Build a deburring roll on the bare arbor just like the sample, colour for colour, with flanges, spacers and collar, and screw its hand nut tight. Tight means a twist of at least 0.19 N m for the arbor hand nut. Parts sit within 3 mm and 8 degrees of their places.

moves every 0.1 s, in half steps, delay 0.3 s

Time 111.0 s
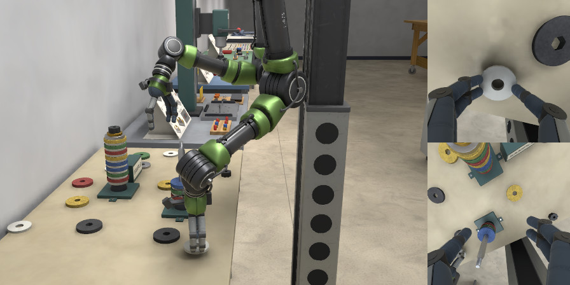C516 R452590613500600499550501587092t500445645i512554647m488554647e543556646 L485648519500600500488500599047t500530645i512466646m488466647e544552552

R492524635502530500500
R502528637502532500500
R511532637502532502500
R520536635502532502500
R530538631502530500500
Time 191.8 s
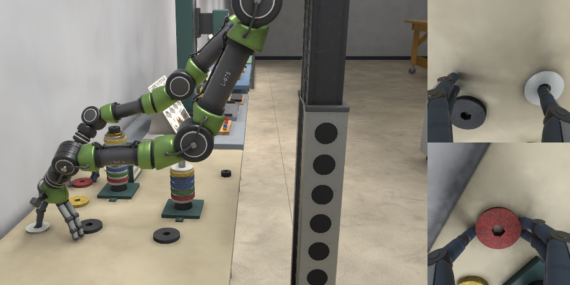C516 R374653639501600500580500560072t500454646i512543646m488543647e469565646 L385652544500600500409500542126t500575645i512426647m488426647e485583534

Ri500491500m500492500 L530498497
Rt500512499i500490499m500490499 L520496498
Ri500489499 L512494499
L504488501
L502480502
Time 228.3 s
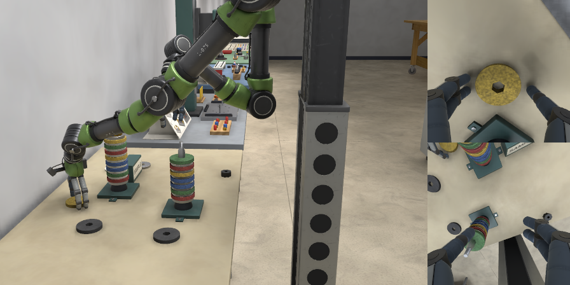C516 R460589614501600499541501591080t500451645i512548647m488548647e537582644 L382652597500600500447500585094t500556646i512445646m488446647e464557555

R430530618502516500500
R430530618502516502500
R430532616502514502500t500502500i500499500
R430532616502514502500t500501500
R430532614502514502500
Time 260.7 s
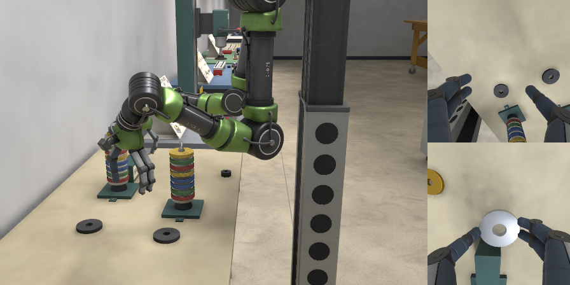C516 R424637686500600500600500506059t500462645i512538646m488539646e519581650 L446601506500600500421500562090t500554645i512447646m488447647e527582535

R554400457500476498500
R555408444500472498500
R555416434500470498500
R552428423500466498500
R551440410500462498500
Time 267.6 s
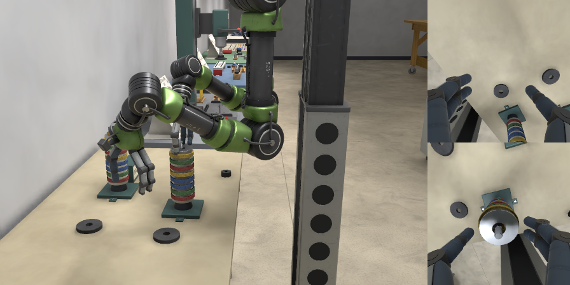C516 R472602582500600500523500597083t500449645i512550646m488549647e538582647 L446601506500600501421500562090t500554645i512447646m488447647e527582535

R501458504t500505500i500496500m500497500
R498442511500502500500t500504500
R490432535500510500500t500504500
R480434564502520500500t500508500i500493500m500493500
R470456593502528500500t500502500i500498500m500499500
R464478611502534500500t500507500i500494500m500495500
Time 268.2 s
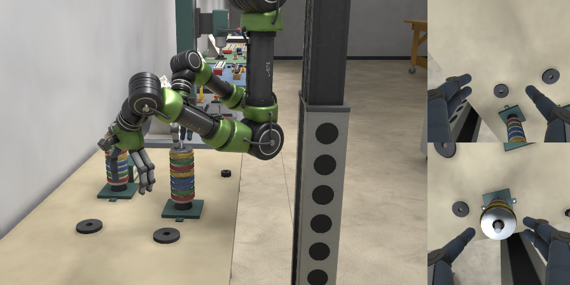C516 R471596582500600499523501597078t500453645i512547646m488548647e536582646 L446601506500600501421500562090t500554645i512447646m488447647e527582535

R460496622500538500500t500499500i500499500m500498500
R457504629500540500500t500501500i500498500m500497500
R453510628502540500500t500499500
R448516625502540502500
R443522620502540502500
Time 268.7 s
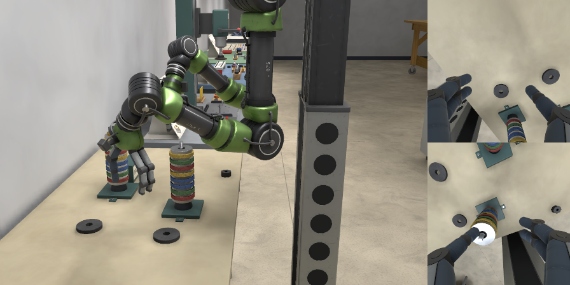C516 R465588600500600499540501591066t500459645i512542646m488543647e536582645 L446601506500600501421500562090t500554645i512447646m488447647e527582535

R441528618502540502500m500499500
R438530615502540500500
R435532613502540500500
R433532614502540502500
R433532614502540502500
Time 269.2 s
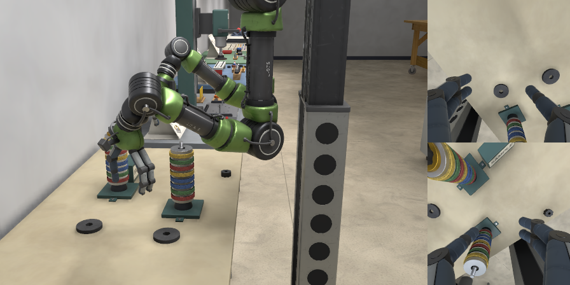C516 R454591624500600499564501577066t500458645i512541646m488541647e538582644 L446601506500600501421500562090t500554645i512447646m488447647e527582535

R433532614502540502500
R433534614502540502500t500501500i500499500m500499500
R433534614502540502500
R433536614502540502500
R433534614502540500500
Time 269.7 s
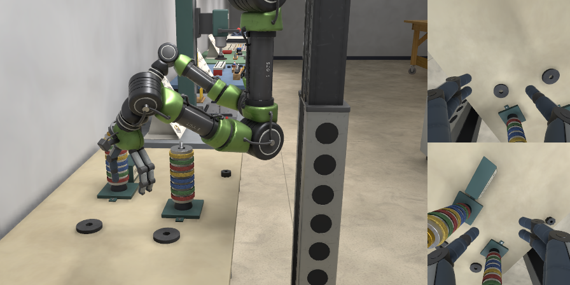C516 R441598647501600499583500556066t500458645i512541646m488541647e530582644 L446601506500600501421500562090t500554645i512447646m488447647e527582535

R431534612502540500500
R431536610502540502500
R430540606502540502500
R428548598502536502500
R424558589502534502500
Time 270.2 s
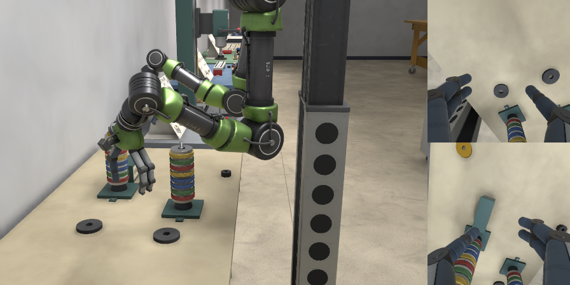C516 R427605669501600499595499531065t500459645i512541646m488540647e519581649 L446601506500600501421500562090t500554645i512447646m488447647e527582535

R420568580502530502500
R416576572502528502500
R415578569502526502500
R416578564502524502500
R419578559502524502500
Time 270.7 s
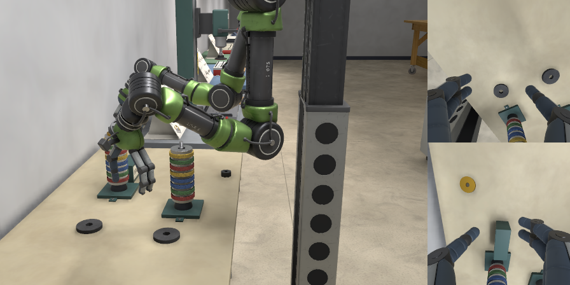C516 R412615689501600499600499507064t500459645i512541646m488540647e506578656 L446601506500600500421500562090t500554645i512447646m488447647e527582535

R424578554500522502500
R438578545501518504500
R452578533503514503500
R468576522
R480572513502506502500
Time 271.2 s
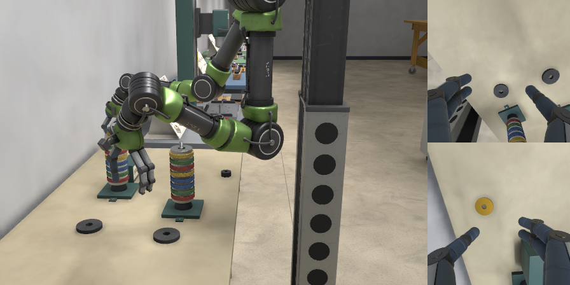C516 R395631702501600499599498489064t500459645i512541646m488540647e490570664 L446601506500600500421500562090t500554645i512447646m488447647e527582536

R491562504
R498550500
R502534500
R504522499
R502510500
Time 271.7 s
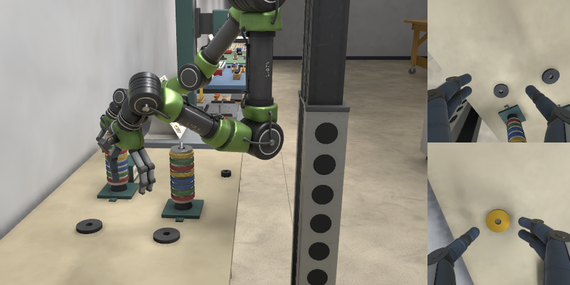C516 R388646707501600500598499483064t500459645i512541646m488540647e479561669 L446601506500600500421500562090t500554645i512447646m488447647e527582536

hold
hold
hold
hold
hold
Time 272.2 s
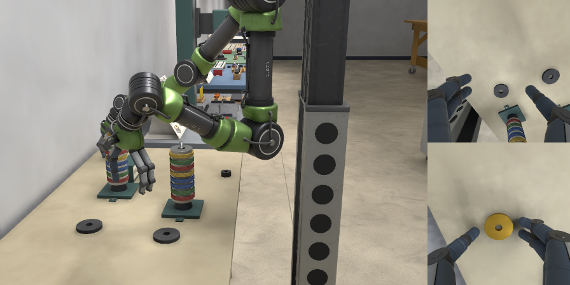C516 R388651707500600500598500482064t500459645i512541646m488540647e476558671 L446601506500600500421500562090t500554645i512447646m488447647e527582536

hold
R501498496
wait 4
R502496500t500502500i500499500m500499500
R502496502t500506500i500495500m500495500
Rt500505500
Rt500505500i500495500m500495500
Rt500505500i500495500m500495500
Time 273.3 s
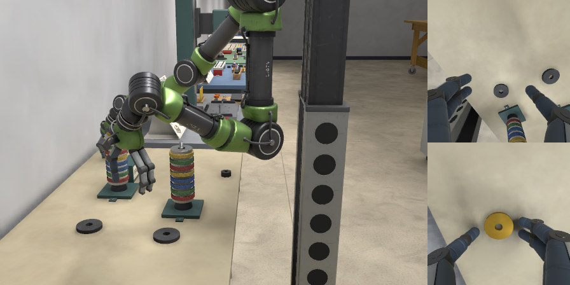C516 R387651707500600500598500482064t500459645i512540646m488540647e476558671 L446601506500600500421500562090t500554645i512447646m488447647e527582536

Rt500505500i500495500m500495500
Rt500505500i500495500m500495500
Rt500505500i500495500m500495500
Rt500505500i500495500m500495500
Rt500505500i500495500m500495500
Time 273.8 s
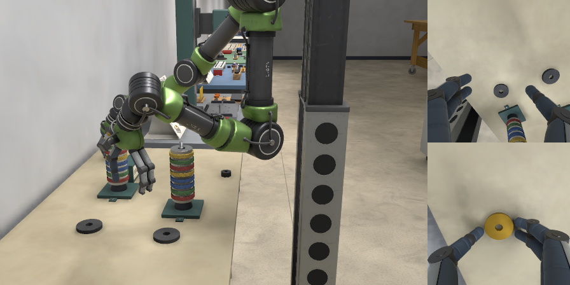C516 R387651707500600500598500482049t500467645i512533646m488533647e476558671 L446601506500600500421500562090t500554645i512447646m488447647e527582536

R504496499t500505500i500495500m500495500
Rt500505500i500495500m500495500
Rt500505500i500495500m500494500
Rt500505500i500501500m500499500
Rt500504499i500497499m500496499
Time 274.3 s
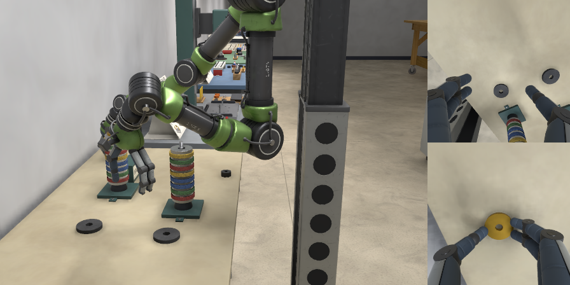C516 R387651707500600500598500482035t500474645i512527647m488526647e476558671 L446601506500600500421500562090t500554645i512447646m488447647e527582536

Rt500510496i500492497m500492497
Rt500515494i500487496m500487496
hold
R502498500
hold
hold
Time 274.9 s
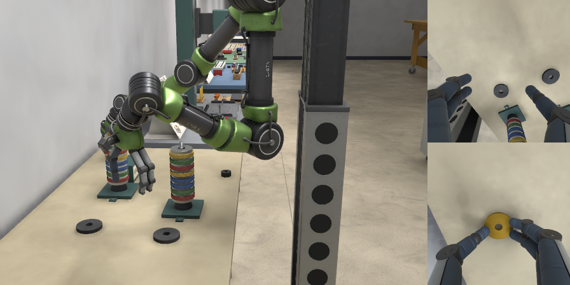C516 R388651707500600500598500482032t500476645i512525647m488525647e476558671 L446601506500600500421500562090t500554645i512447646m488447647e527582536

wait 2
R502496500
R502494500
R502492500
R502488500
R502486500
R502484500
R502486500
R502484500
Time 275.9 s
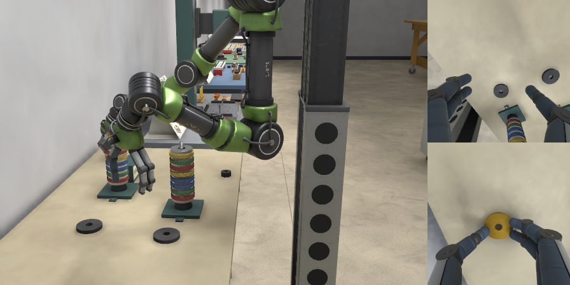C516 R388650707500600500598500482032t500476645i512525647m488525647e477559670 L446601507500600500421500562090t500554645i512447646m488447647e527582536

R502486500
R502488500
hold
R503494497
hold
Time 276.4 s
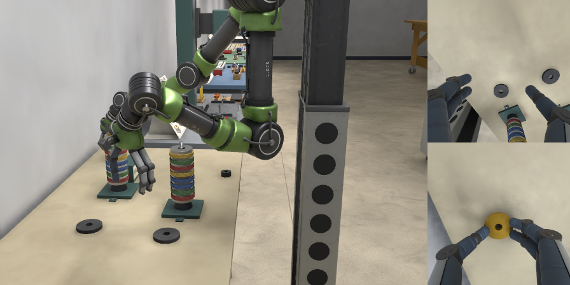C516 R388648707500600500598500482032t500476645i512525647m488525647e478560670 L446601507500600500421500562090t500554645i512447646m488447647e527582536

hold
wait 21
R502494500
R504490499
R504482499
R506474499
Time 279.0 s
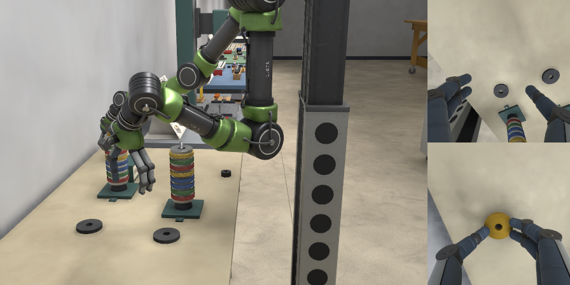C516 R388647707500600500598500482032t500476645i512525647m488525647e478561669 L446601507500600500421500562090t500554645i512447646m488447647e527582536

R507462496
R511454493500498500500
R518446490500496500500
R525440484500492500500
R535436476500490500500
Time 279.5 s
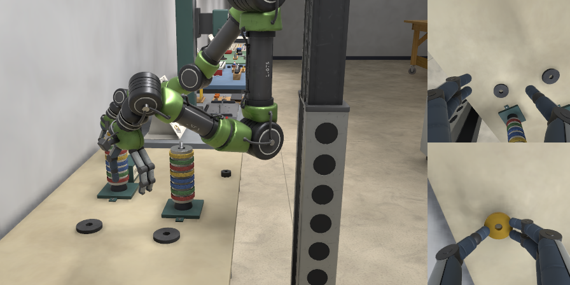C516 R388644707500600500598500482032t500476645i512525647m488525647e480562669 L446601507500600500421500562090t500554645i512447646m488447647e527582536

R546434467500486500500
R556432459500482500500
R563434453500480500500
R565434450500478498500
R566436448500478498500
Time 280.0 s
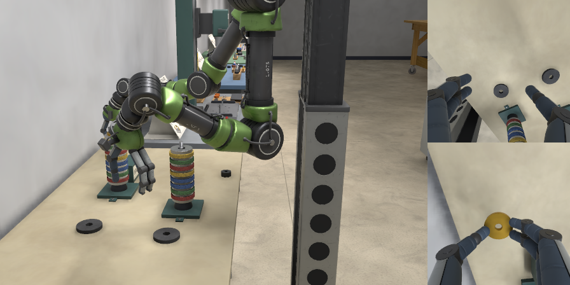C516 R393633704500600500599500488032t500476645i512525647m488525647e489569665 L446601507500600500421500562090t500554645i512447646m488447647e527582536

R566436448498478498500
R568436446498478498500
R565436444498478498500
R565440442500476500500
R563446436500474500500
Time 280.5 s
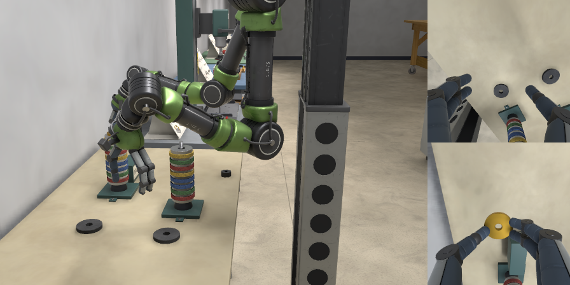C516 R406620694500600501600500502032t500476645i512525647m488525647e501576658 L446601506500600500421500562090t500554645i512447646m488447647e527582536

R562452429500472500500
R558460423500470498500
R555468418500468498500
R554472414500468498500
R554474412498468498500
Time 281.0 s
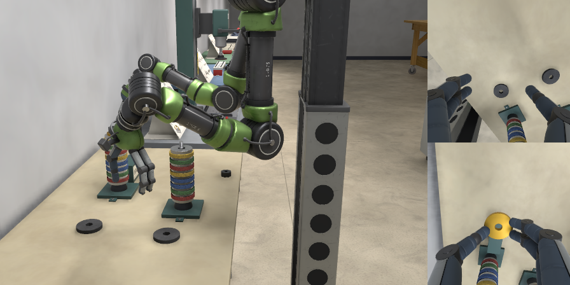C516 R418608682499600501598501519031t500476645i512525647m488525647e512579653 L446601506500600500421500562090t500554645i512447646m488447647e527582535

R554474412498468498500
R552474412498468500500
R552472414500468500500
R554472414500468500500
R552472414500468498500
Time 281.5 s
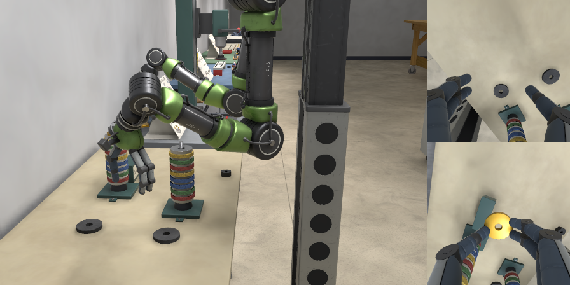C516 R429602665500600500592500540031t500477645i512525647m488525647e521581648 L446601506500600500421500562090t500554645i512447646m488447647e527582535

R552472414498468498500
R554474414498468498500
R554474414498468500500
R554474414498468500500
R552472414498468500500
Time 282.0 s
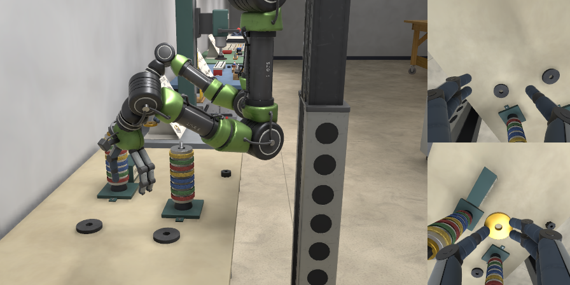C516 R439597647500600501581500559031t500477645i512525647m488525647e528582645 L446601506500600500421500562090t500554645i512447646m488447647e527582535

R552470414500468498500
R552470414500468498500
R552474412500468498500
R551480410498470500500
R549486409498470500500
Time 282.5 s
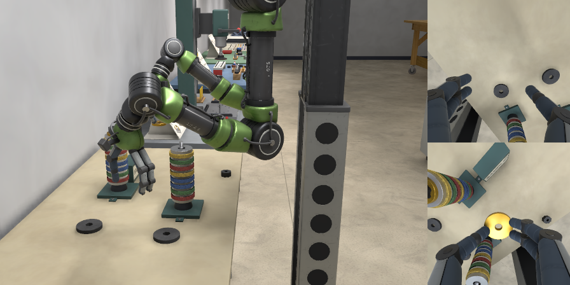C516 R450592630500600500565500576031t500477645i512525647m488525647e534582644 L446601506500600500421500562090t500554645i512447646m488447647e527582535

R547490407498472500500
R544494406498474498500
R542498406498474498500
R541498409498476498500
R539498411498476500500
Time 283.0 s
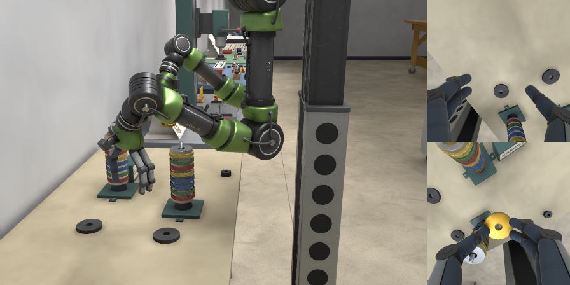C516 R459588612500600501548500588031t500477645i512525647m488525647e536582644 L446601506500600500421500562090t500554645i512447646m488447647e527582535

R537498418498480500500
R533498427498482500500
R527500437498484500500
R523500448500486500500
R518506461500488498500
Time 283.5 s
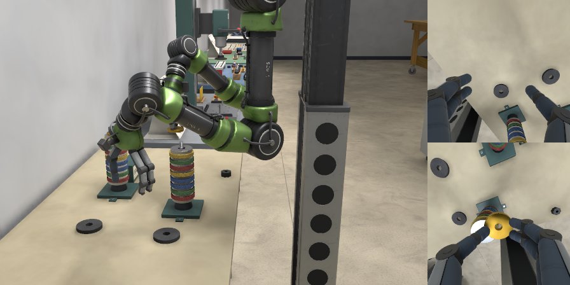C516 R467588593500600500532500595031t500477645i512525647m488525647e534582644 L446601506500600500421500562090t500554645i512447646m488447647e527582535

R512512473
R509514486
R507512494498498500500
R504506499
hold
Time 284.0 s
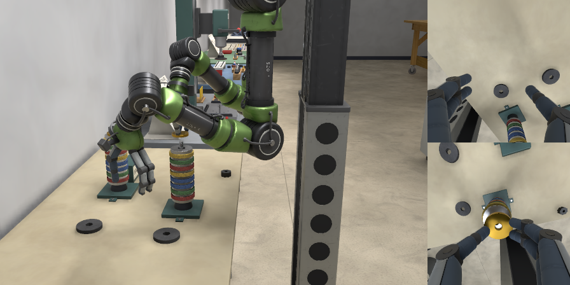C516 R471589583500600500523500597031t500477645i512525647m488525647e531582643 L446601506500600501421500562090t500554645i512447646m488447647e527582535

hold
hold
hold
hold
R503500503
hold
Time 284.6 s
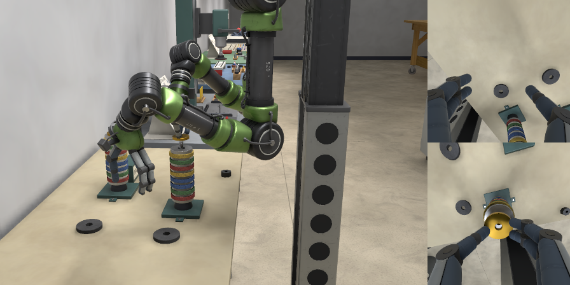C516 R472591582500600500522500597031t500477645i512525647m488525647e532582643 L446601506500600501421500562090t500554645i512447646m488447647e527582535

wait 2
R502500502
R504502501
R504504501
R502506502
R502508502
R502508500
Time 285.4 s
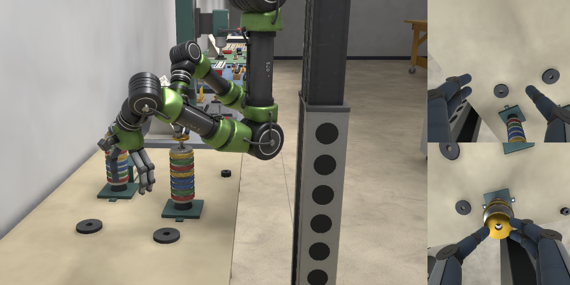C516 R472591582500600500522500597031t500477645i512525647m488525647e533582644 L446601506500600501421500562090t500554645i512447646m488447647e527582535

R502508500
R502508500
R502508502
R502510502
R502510502
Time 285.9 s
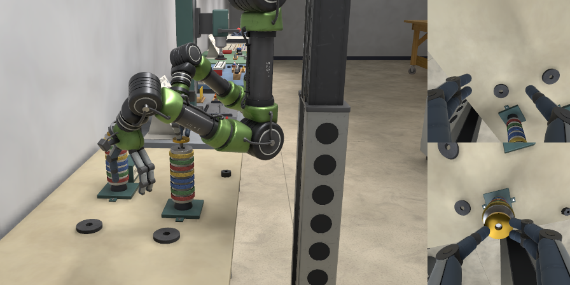C516 R472593582500600500523500597031t500477645i512525647m488525647e534582644 L446601506500600501421500562090t500554645i512447646m488447647e527582535

R502512502
R502514502
R502516502
R502514502
R502510502
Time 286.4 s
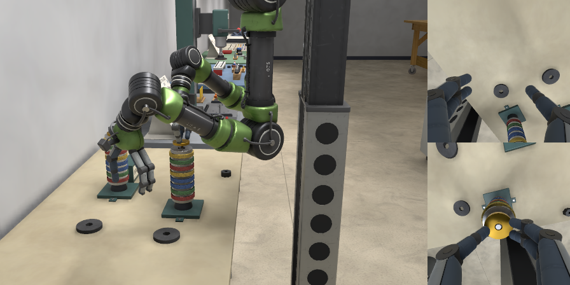C516 R472595582500600500522500597031t500477645i512525647m488525647e535582645 L446601506500600501421500562090t500554645i512447646m488447647e527582535

hold
hold
hold
hold
Rt500512496i500490498m500490497
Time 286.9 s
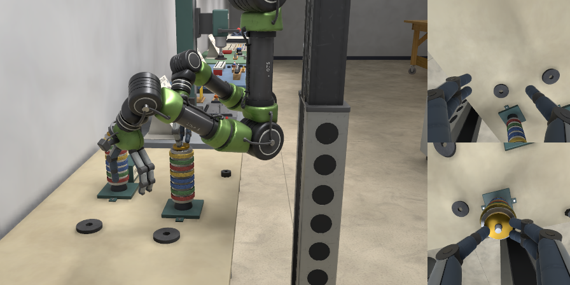C516 R472598582500600500523500597031t500477645i512525647m488525647e536582646 L446601506500600501421500562090t500554645i512447646m488447647e527582535

Rt500501499i500499499m500499499
Rt500488500i500510500m500510500
Rt500483501i500514500m500514500
Rt500484500m500514500
Rt500492500i500507500
hold
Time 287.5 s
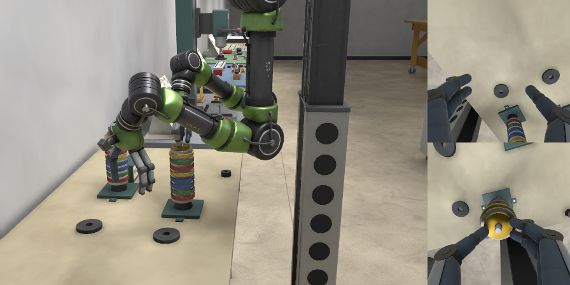C516 R472598582500600500522500597040t500472645i512529646m488528647e536582646 L446601506500600501421500562090t500554645i512447646m488447647e527582535

Rm500501500
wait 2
R504496501 L502494500
R502486502e500484500 L502484500e500484500
R502468500e500468500 L502468500e500468500
R502450500e498452498 L502450502e500452500
R502436502e495446497 L502436502e498446498
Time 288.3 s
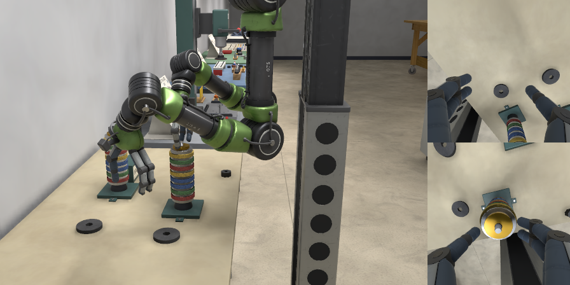C516 R472598582500600500522500597062t500460645i512539647m488539647e536582646 L446601506500600501421500562090t500554645i512447646m488447647e527582535

R504434501e495444497 L502432502e495444497
R502438502e498444498 L502436502e498444498
R502440502e498444498 L502440502e498444498
R502444502e500444500 L502444502e500444500
R502442502e500444500 L502442502e500444500
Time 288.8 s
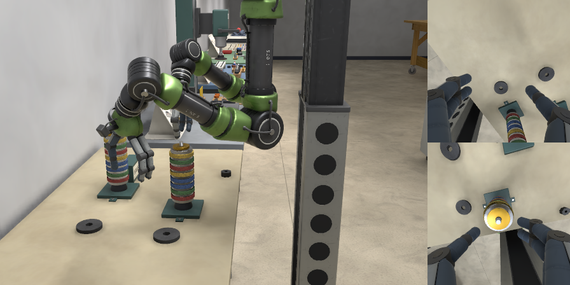C516 R472588582500600500522500597062t500460645i512539647m488539647e536574646 L446592506500600501421500562090t500554645i512447646m488447647e526574535

R502444502e500444500 L502444502e500444500
R502444502e500444500 L504444501e500444500
R502452502e503444503 L504452501e505444503
R502466502e505454505 L502466502e507454503
L502482502
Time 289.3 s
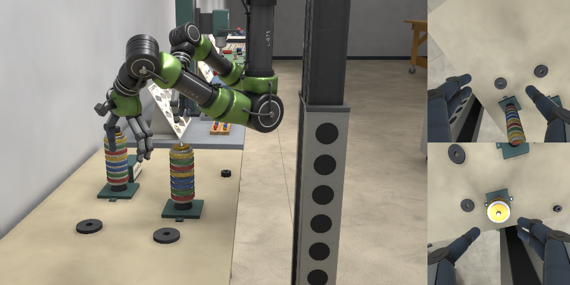C516 R472577582500600500522500597062t500460645i512539647m488539647e535563646 L446580506500600501421500562090t500554645i512447646m488447647e526563535

R504494501
hold
hold
hold
B497500500
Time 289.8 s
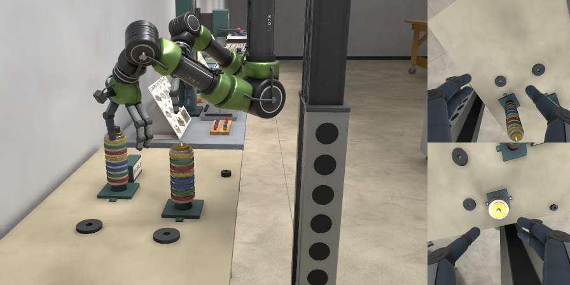C516 R472571582500600500523500597062t500460645i512539647m488539647e536555646 L446574506500600501421500562090t500554645i512447646m488447647e527555535

B488500500
B476500500
R510496500 B464500500
B453500500
B444500500
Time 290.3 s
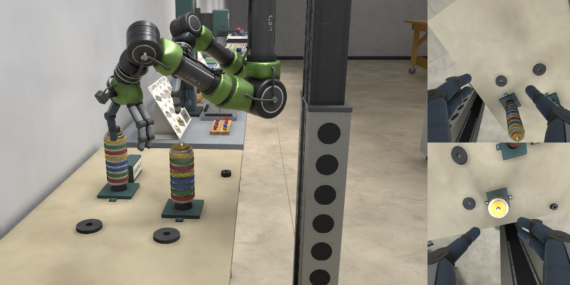C516 R474571582501600500523500597062t500460645i512539647m488539647e538555646 L448574506501600500421500562090t500554645i512447646m488447647e529555535

B438500501
B436500501
B436500500
B438500500
B443500500
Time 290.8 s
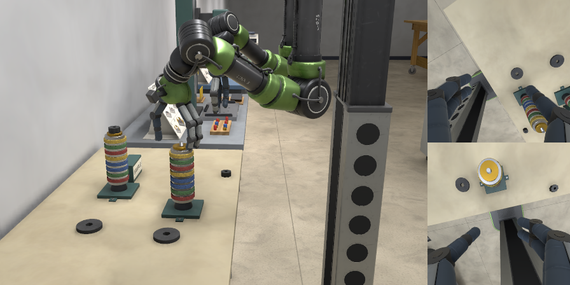C516 R504570579500600500522500597062t500460645i512539647m488539647e564555644 L478574503500600501421499561090t500554645i512447646m488447647e555555533

B451500500
B460500500
B471500500
B484500500
hold
